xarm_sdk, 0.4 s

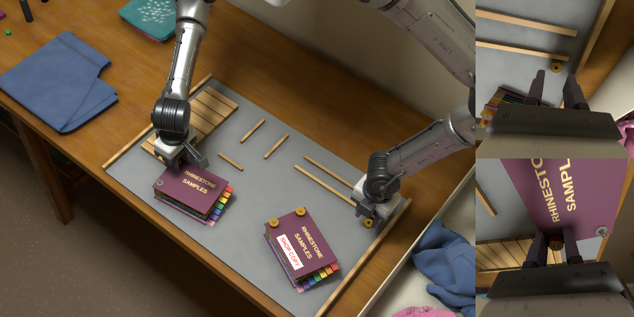R 196 -48 891, 0 0 -100, 100 6 0, 30. L 9 397 881, 0 -1 -100, -1 100 -1, 34. Base. Camera 799 666 2185, -44 -38 -81, -65 76 0
right.set_servo_cartesian([195.9, -47.5, 891.5, -180.0, 0.3, 93.4])
right.set_gripper_position(272)
left.set_servo_cartesian([9.0, 396.5, 881.0, -179.6, 0.2, -179.4])
left.set_gripper_position(310)
base.move(0.0, 0.0, 0.0)

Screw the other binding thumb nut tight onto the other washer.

right.set_servo_cartesian([187.3, -53.5, 920.5, -180.0, 0.2, 93.4])
left.set_servo_cartesian([9.0, 396.8, 880.9, -179.6, 0.2, -179.4])
base.move(0.0, -0.1, 0.0)
